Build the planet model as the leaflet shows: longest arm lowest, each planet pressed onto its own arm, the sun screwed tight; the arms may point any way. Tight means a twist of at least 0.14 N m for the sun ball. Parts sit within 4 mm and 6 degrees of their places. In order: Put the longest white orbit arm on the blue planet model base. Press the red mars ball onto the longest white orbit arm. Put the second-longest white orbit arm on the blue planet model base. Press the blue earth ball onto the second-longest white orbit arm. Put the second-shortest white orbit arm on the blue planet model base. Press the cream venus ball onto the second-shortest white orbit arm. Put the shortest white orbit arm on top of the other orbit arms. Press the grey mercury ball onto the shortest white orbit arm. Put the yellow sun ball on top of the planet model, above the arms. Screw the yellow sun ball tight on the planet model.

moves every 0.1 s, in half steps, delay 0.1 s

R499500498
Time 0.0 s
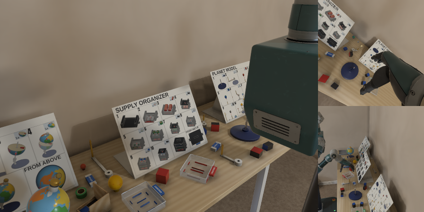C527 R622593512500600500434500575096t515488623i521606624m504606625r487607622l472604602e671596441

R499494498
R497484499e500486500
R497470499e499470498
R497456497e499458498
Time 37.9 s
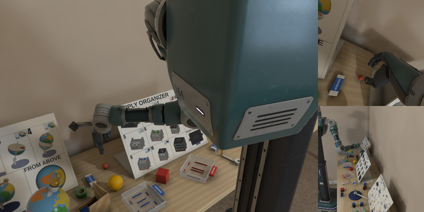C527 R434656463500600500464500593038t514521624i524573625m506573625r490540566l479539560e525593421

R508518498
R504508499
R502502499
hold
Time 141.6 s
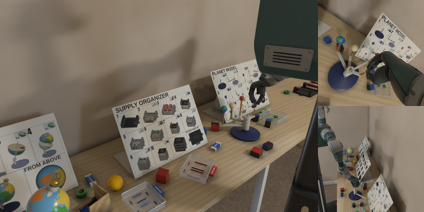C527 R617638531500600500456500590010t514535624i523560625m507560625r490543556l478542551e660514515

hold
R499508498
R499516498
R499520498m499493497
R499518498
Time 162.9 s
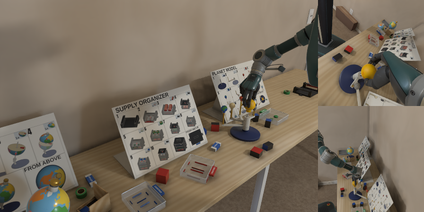C527 R607636524500600500429500429046t514517624i524576625m507577625r490543556l478542551e667539498

Rt503521496e510530484
Re509534482
Re508540479
Re507544477
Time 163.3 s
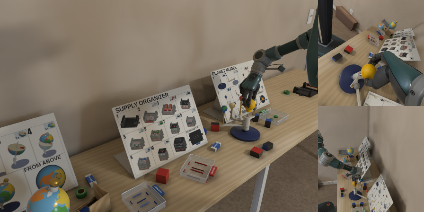C527 R607636524500600500429500429046t514516624i524576625m507577625r490543556l478542551e669544495

Re506548473
Re504554472
Re499556471
Re494558468
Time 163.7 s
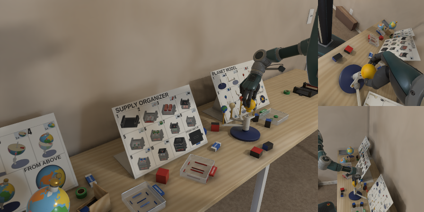C527 R607636524500600500429500430046t514516624i524576625m507577625r490543556l478542551e671554489

Re490558468
R499504498e485550473
R497514499e483536484
R497518499e485522492
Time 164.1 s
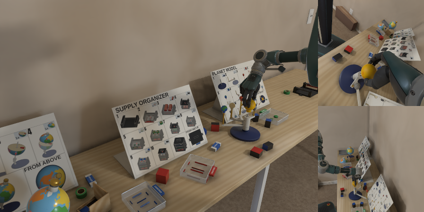C527 R607637524500600500429500430046t514516624i524576625m507577625r490543556l478542551e669566483

R499518496
R499516496
R501514497
R501512497
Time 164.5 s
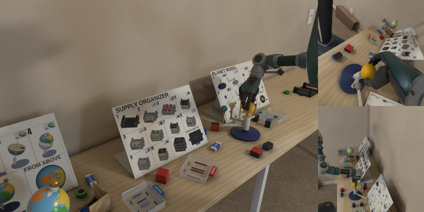C527 R607641524500600500429500430046t514516624i524576625m507577625r490543556l478542551e667569482

R499510498
R499506498503526501500
R499502496503568501500
R501502496500594500500
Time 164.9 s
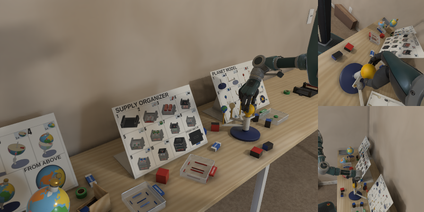C527 R607643525500600500424500435046t516516624i524576625m507577625r490543556l478542551e667570480

R501502497500602500500
R499502498500602500500
R499502498500600500500
R499502496500598500500e520526424
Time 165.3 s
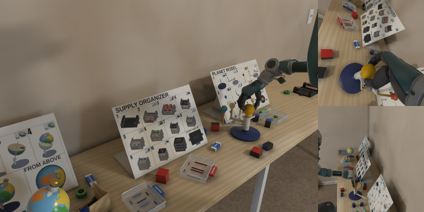C527 R607643524500600500400500500045t515516624i524576625m507577625r490543556l478542551e679572466

R499502496503596501500e498550413
R499502496503596501500e465576402
R497502497500600500500e427594393
R497502497500602500500e400594401
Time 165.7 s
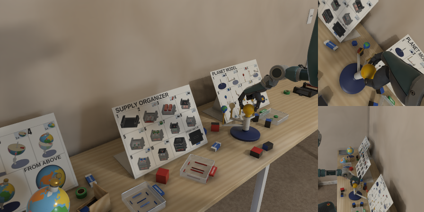C527 R607643524500600500424500565045t514516624i524576625m507577625r490543556l478542551e678582448

R497502497500604500500e380584418
R499502496499604498500e390560450
R497502497499604498500t504521496e422532493
R499502496499604498500e438520523
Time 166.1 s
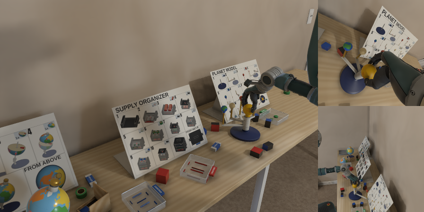C527 R607643524499600500489500599045t514517624i524576625m507577625r490543556l478542551e656599431

R499502496500604500500e437518539
R497502497500602500500e433514552
R497502499499602498500e420510554
R497502499497604499500e397510547
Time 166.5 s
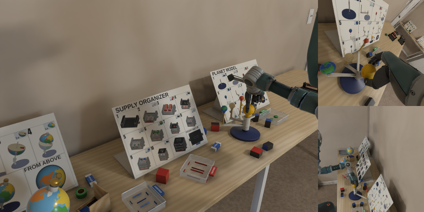C527 R607643524499600501560500580045t515517624i524576625m507577625r490543556l478542551e643603437

R497500499498604501500e385504540
R497500497500588500500e402496535
R497500497499548498500
hold
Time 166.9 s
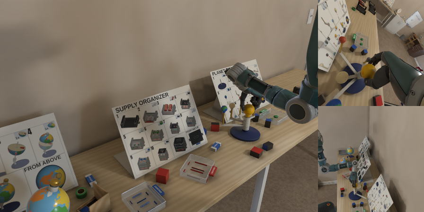C527 R607643525500600501598500521045t515517624i524576625m507577625r490543556l478542551e622604445

hold
Rt503517497i498490499m500490498
Rt501507499i499496499m500496499
Rt499500500i500501500m500501500
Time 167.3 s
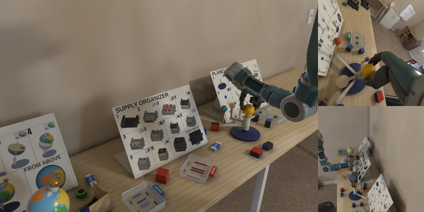C527 R607643524500600500599500515045t515517624i524577625m507577625r490543556l478542551e620603447

Rt499499500m500501500
Rt499498500i500501500m500501500
Rt500497500i500501500m500501500
Rt500495500i500504500m500504500
Rt500495500i500505500m500505500r500497503l500499501
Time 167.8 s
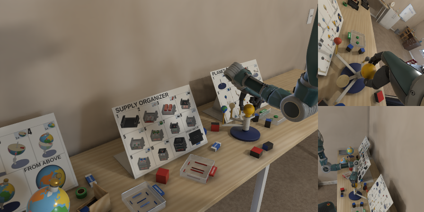C527 R606643524500600500599500515052t515514624i524580625m507581626r490543556l478542551e620603447

R501500497500502500500r500498506l501498505
Ri499501500m500500499r500499505l500498504
Ri499499500m500499500r500500503l500499506
R501488497r500500502
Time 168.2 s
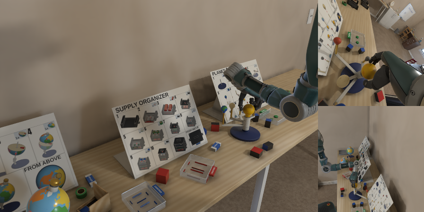C527 R606643524500600500599500514059t515510624i524584625m507584625r490541561l478540555e620603447

R501478496501496502500i500499500r500500502l501500504
R501480497501464502500r500500502
R501490497500424500500r500500502
R503496497500400500500r500500502e617496472
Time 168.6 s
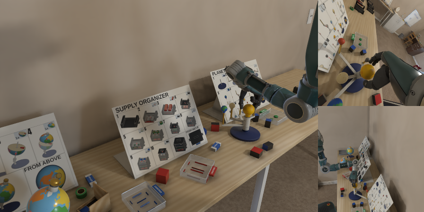C527 R606640525500600500595500532059t515510624i524583625m507584625r490540564l479539559e623604446

R503498497500392500500r500500502e633484477
R501500497502392499500e636470485
R499500496503392501500e637454497
R499500496501392502500e638436514
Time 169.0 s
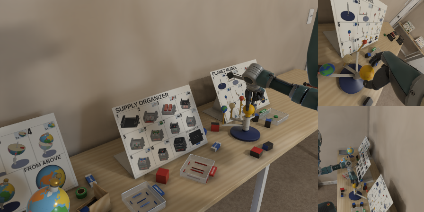C527 R607640524501600500544500590059t515510624i524583625m507584625r490540566l479540560e649601441

R499498496501392502500e633416532
R499498498501394502500e624396556
R501498497501394502500
R501498497499404503500
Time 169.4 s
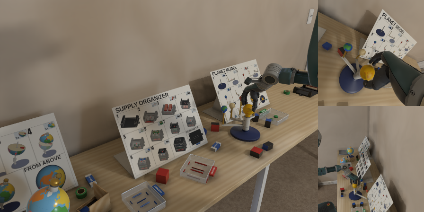C527 R607640524501600500467500594059t515510624i524583625m507584625r490540566l479540560e676584447

R500498500499418503500
R498498501499426503500e521374607
R498498501501444502500
R498496501501464502500
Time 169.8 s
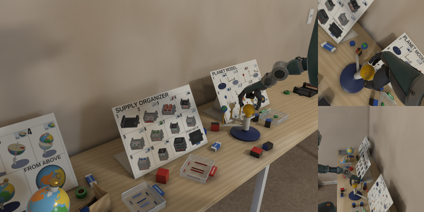C527 R607640524500600500419500559059t515510624i524583625m507584625r490540566l479540560e688557468

R499496498500474500500
R499498498500476500500
R499500498500478500500e463430564
R500500500500478500500e474462537
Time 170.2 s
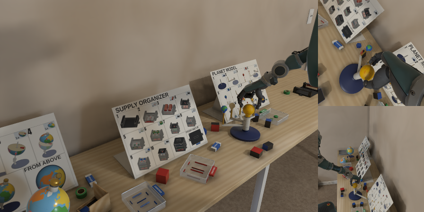C527 R607640524500600500409500542059t515510624i524583625m507584625r490540566l479540560e685541483

R499498498500478500500e496506501
R498496494500476500500e513540475
R500498492500470500500e516560464
R498498494500450500500e504572467
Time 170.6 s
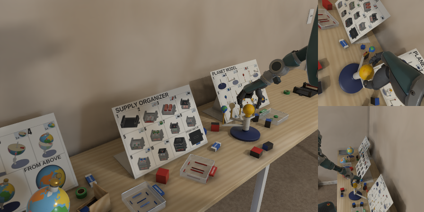C527 R607640525500600500403500525059t515510624i524583625m507584625r490540566l479540560e682538486

R497498497500428500500e485570484
R497498497500412500500e465558509
R497498499500402500500e446546529
R500500500500396500500e430542538
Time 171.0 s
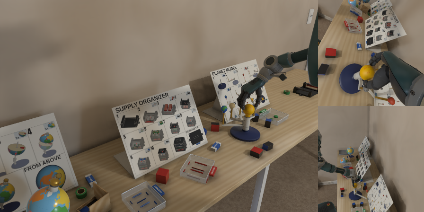C527 R607640524500600500404500471059t515510624i524583625m507584625r490540566l479540560e680551483

R500498500500394500500
R501498497500392500500
R501498497501392497500
R502500499501392497500
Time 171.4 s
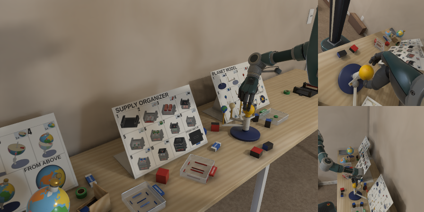C527 R606640524498600500453499412059t515510624i524583625m507584625r490540566l479540560e665559490

R502500499501392497500
R502500499501394497500
R504500499503394497500
R503500497503416497500
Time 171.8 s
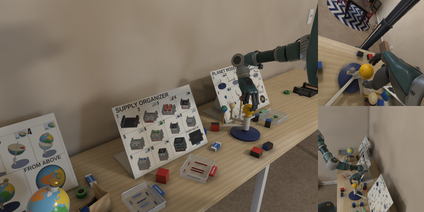C527 R606640525498600499530500405059t515510624i524583625m507584625r490540566l479540560e651563495

R503498497501458497500e487510500
Re493518492
R503502497t500503500i500497500m500497500
R501512497t500506500i500495500m500495500
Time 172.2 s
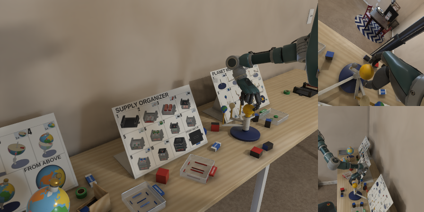C527 R606640524499600500555500417059t515510624i524583625m507584626r490540566l479540560e648565496

R499520498i500495500m500495500
R499516498t500505500i500495500m500495500
Rt500504500i500499500m500495500
Rt501503500i500498500m500498499
